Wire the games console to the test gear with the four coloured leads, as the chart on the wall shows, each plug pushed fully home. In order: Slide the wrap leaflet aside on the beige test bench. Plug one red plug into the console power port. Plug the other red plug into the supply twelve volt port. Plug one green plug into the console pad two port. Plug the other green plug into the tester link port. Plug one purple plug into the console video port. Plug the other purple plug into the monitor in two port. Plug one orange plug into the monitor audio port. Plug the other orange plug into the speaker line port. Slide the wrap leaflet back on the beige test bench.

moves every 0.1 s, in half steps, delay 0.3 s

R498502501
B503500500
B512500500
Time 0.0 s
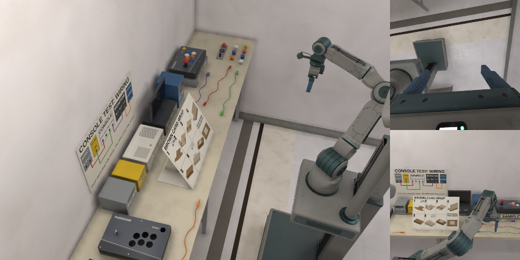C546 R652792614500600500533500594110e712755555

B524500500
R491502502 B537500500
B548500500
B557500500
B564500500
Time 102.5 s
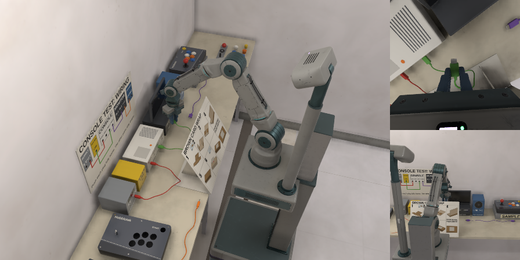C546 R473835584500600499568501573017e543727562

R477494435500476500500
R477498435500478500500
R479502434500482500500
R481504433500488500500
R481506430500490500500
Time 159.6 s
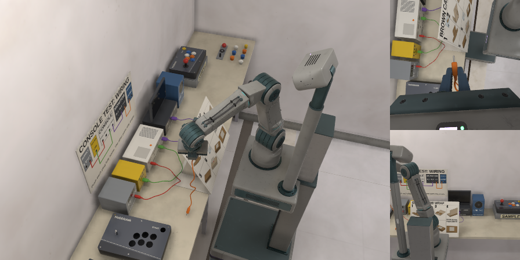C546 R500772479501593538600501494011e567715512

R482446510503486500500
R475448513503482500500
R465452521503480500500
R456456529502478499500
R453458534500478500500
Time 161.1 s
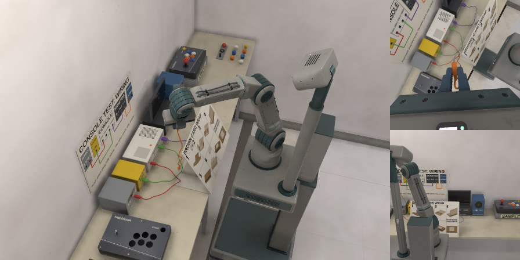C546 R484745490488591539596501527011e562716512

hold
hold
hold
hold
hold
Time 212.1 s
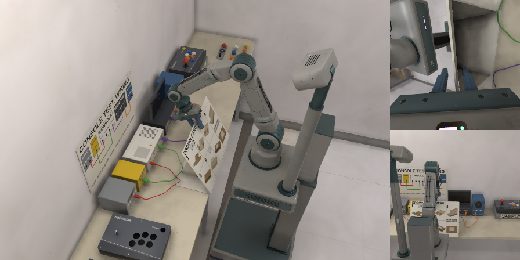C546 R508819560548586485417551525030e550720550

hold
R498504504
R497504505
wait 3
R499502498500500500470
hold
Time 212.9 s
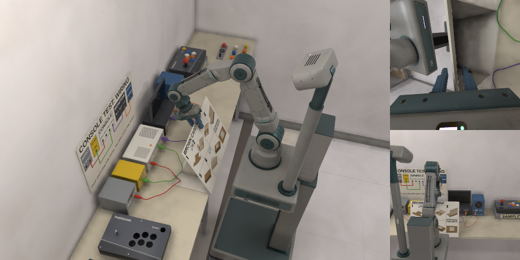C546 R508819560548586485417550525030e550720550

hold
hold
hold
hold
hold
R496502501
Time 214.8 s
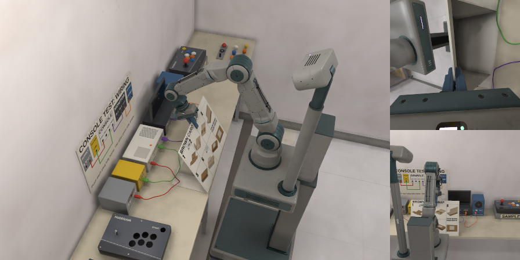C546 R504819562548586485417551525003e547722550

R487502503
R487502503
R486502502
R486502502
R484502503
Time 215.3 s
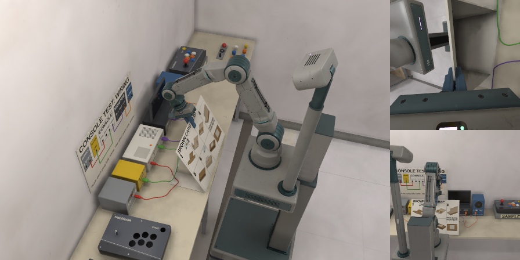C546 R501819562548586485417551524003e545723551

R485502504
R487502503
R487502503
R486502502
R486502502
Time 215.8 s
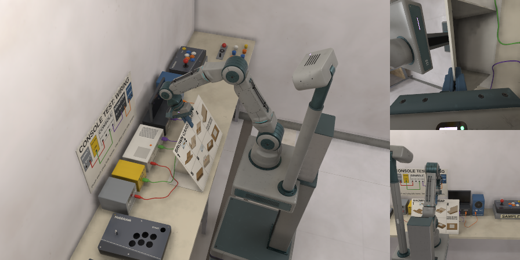C546 R498819563548586485417551524003e543724552

hold
hold
hold
hold
R497502497
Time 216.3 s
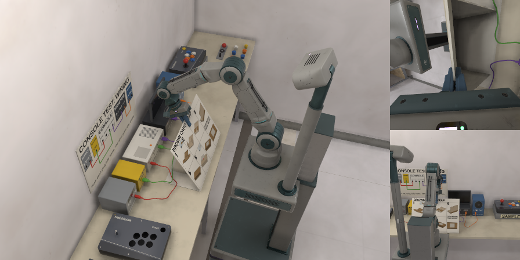C546 R495819564548586485417551524003e541725552

R496502498
R493502498
R492502499
R490502501
R490502501
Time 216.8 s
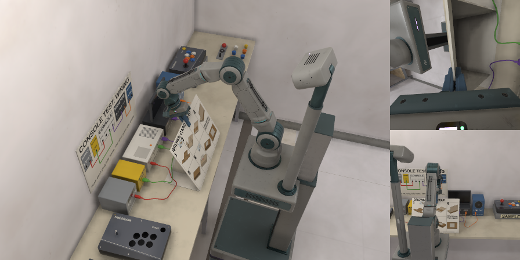C546 R495819564549586485417551524003e540726552

R488502502
R488502502
R488502502
R490502501
R490502501
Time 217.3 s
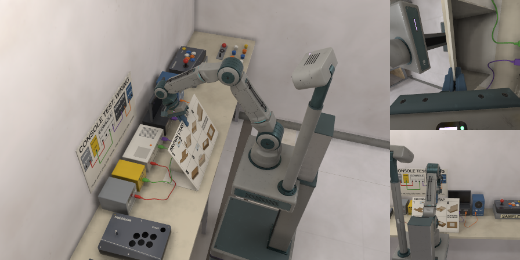C546 R492819565548586485417551524003e538727553

R490502501
R490502501
R492502499
R496502498
R502502496
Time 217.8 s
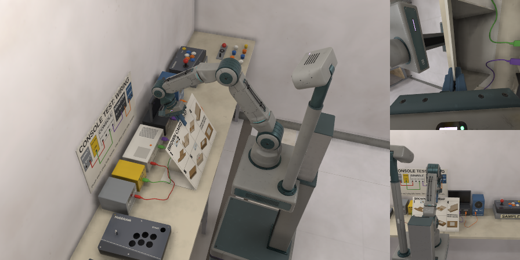C546 R489819566548586485417551524003e537729554

hold
hold
hold
hold
hold
R502502496500500500532
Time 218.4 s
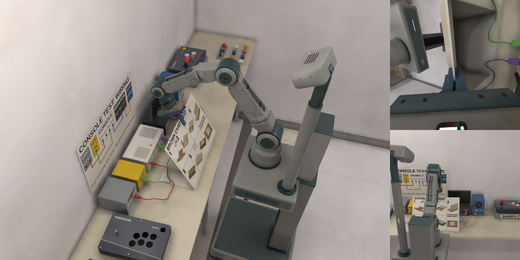C546 R489819566548586485417551525003e536729553

hold
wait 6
R503500495
R505500493
hold
hold
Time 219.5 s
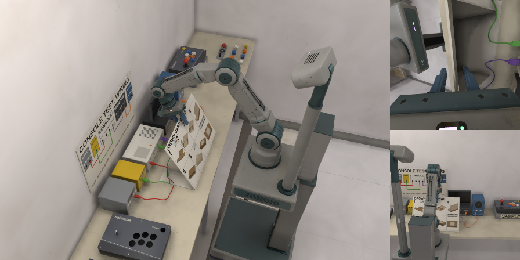C546 R489819566548586485417551524035e536729553

hold
R494494499
R488486502
R478474502
R470462504
R465446508
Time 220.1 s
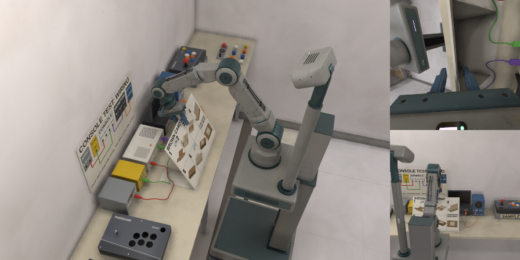C546 R489819566548586485417551524035e537728553

R466436510
R478436508503500503500
R493444504504502505508
R518450509505504509500
R538452518506506513511
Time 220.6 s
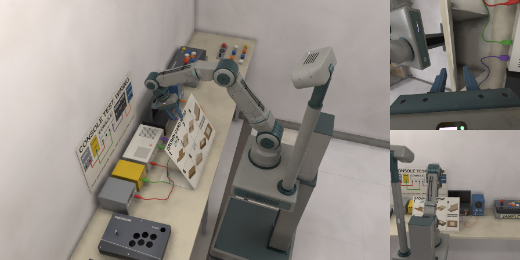C546 R481808568548586485417551524035e534730554

R560456528506508516500
R571460532507508518512
R577468533508508516500
R577474533507506515512
R572482534506506513500
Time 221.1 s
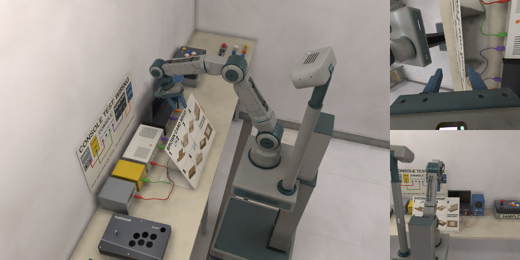C546 R488793573538591487414540530065e550720551

R569488533505506512512
R567492533506506510500
R567492533506506510512
R569492533506504510500
R571492535505504512508
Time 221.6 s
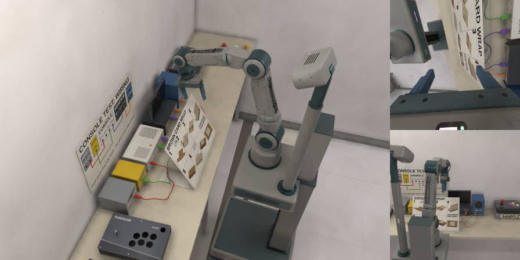C546 R507788582526596490411528537090e569713546

R572494536505506512500
R568496535506506510500
R560500531505504509500
R547502526504504507500
R530504517
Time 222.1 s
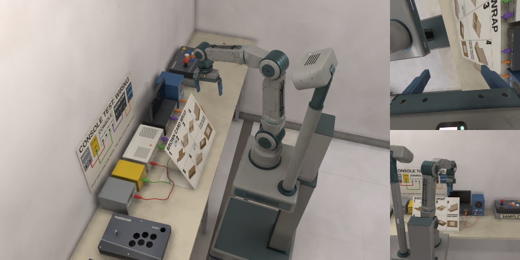C546 R523786590516598493411517542110e581710541

R516502510
R505502503
hold
R500502500501500502500
R497502500
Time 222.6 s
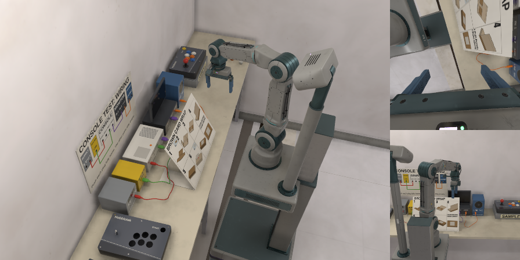C546 R534786596511599496411511545110e588709538

R497502500500500500500
hold
R497504500
hold
hold
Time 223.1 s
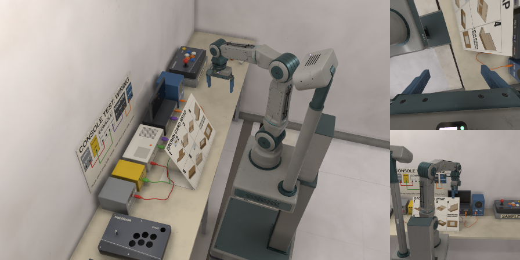C546 R534785596510599496411511545110e589709537

hold
hold
hold
hold
hold
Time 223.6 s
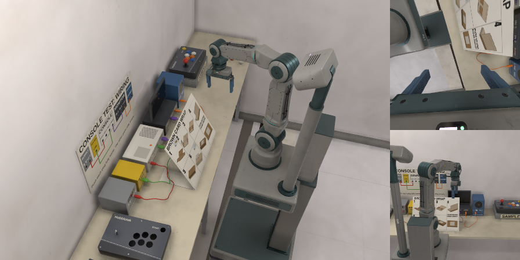C546 R534786596510599496411511545110e589709537

hold
hold
hold
hold
hold
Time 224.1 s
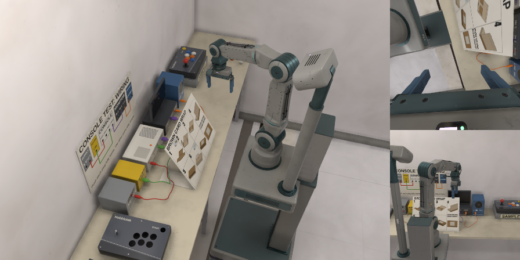C546 R534786596510599496411511545110e589709537

done
